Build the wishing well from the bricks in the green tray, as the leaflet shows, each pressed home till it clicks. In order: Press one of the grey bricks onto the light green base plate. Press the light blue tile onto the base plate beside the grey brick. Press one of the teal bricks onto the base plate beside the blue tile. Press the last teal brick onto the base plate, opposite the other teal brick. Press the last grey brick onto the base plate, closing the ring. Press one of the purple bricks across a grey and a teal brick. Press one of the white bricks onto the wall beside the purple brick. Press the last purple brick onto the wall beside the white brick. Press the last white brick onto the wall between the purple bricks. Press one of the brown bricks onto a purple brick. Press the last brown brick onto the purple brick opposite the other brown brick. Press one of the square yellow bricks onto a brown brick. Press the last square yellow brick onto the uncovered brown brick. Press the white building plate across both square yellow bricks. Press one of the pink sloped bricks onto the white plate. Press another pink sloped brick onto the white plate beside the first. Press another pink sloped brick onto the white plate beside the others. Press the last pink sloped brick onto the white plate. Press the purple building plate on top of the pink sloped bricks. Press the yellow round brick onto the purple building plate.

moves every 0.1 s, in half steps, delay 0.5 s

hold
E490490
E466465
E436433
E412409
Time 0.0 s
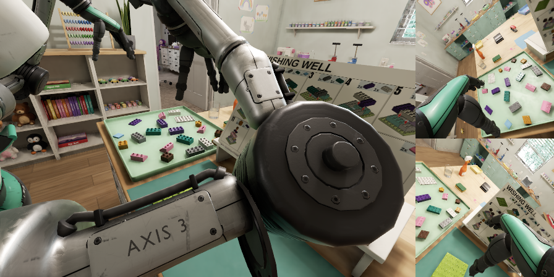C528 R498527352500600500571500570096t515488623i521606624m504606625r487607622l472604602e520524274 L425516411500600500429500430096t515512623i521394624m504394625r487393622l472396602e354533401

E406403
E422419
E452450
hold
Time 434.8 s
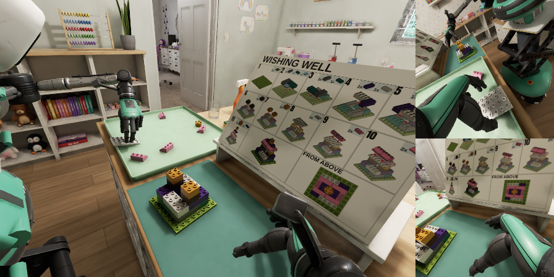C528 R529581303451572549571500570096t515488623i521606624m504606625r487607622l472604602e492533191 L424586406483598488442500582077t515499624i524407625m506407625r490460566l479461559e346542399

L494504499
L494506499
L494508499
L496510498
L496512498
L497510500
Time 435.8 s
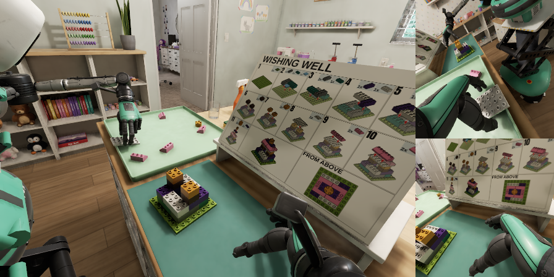C528 R529581303451572549571500570096t515488623i521606624m504606625r487607622l472604602e492533191 L422589405483598488442500582077t515499624i524407625m506407625r490460566l479461559e345543398

Lt500499500m500501500
Lt500494500i500505500m500505500
hold
Lt500495500i500505500m500505500
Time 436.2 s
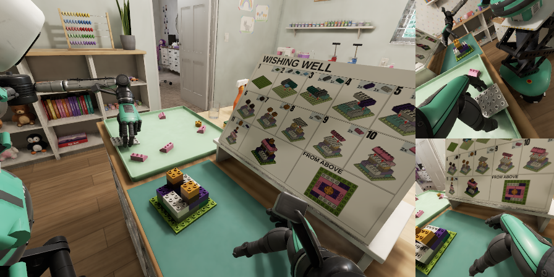C528 R529581303451572549571500570096t515488623i521606624m504606625r487607622l472604602e492533191 L422591405483598488442500582077t515499624i524407625m506407625r490460566l479461559e345543398

Lt500495500i500505500m500505500
Lt500495500i500505500m500505500
Li500505500m500505500
Lt500501500i499500500m500499500
Lt500494500i499502500m500502500
Lt500488500i499504500m500504500r500500497l500500498
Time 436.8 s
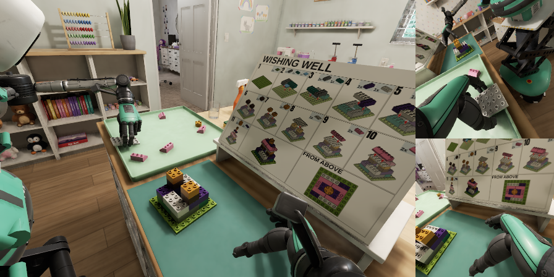C528 R529581303451572549571500570096t515488623i521606624m504606625r487607622l472604602e492533191 L422591405483598488442500582066t515493624i524412625m506413625r490460566l479461559e345543398

Lt501484499i500507500m500507499
Lm500507499r500500497l501500497
Lt501485499i500508500m500509499r500500497l501499497
hold
Lr500500497l500500498
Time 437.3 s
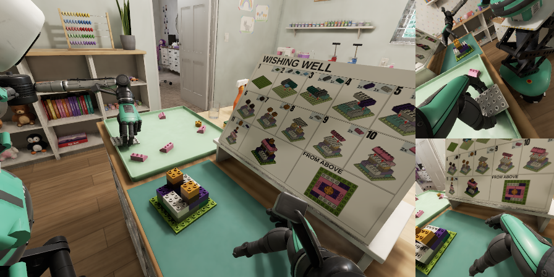C528 R529581303451572549571500570096t515488623i521606624m504606625r487607622l472604602e492533191 L422591405483598488442500582061t515491624i523415625m506415625r490460566l479461559e345543398

Lr500500497l500500498
hold
Lr500499497l500499498
hold
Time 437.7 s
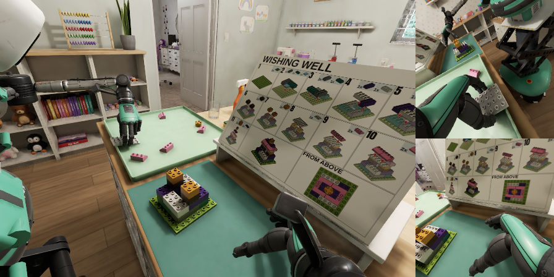C528 R529581303451572549571500570096t515488623i521606624m504606625r487607622l472604602e492533191 L422591405483598488442500582059t515490625i524416626m507416625r490460562l479460556e345543398

hold
L498498501r500499499l500499499
L498494501
L500486500
L503482500r500499499l500499499
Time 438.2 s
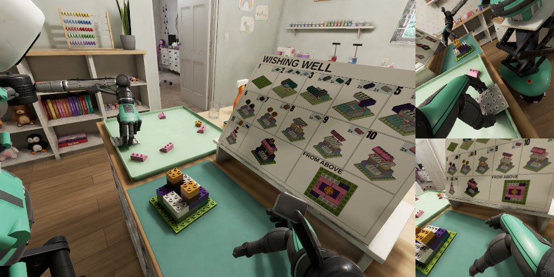C528 R529581303451572549571500570096t515488623i521606624m504606625r487607622l472604602e492533191 L422591405483598488442500582059t515490625i524416626m507416626r490459557l479459552e345543398

L504478502
L505478503
L502486503
hold
L500498500
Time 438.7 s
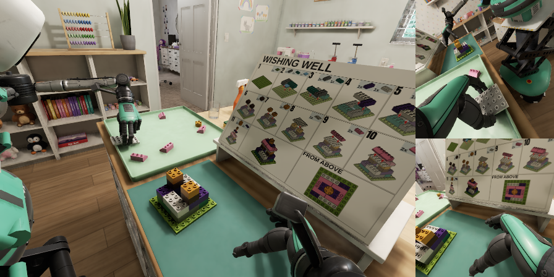C528 R529581303451572549571500570096t515488623i521606624m504606625r487607622l472604602e492533191 L422589405483598488442500582059t515490625i524416626m507416626r490458557l478459552e345543398

hold
L502498499
L505494496
L512488493
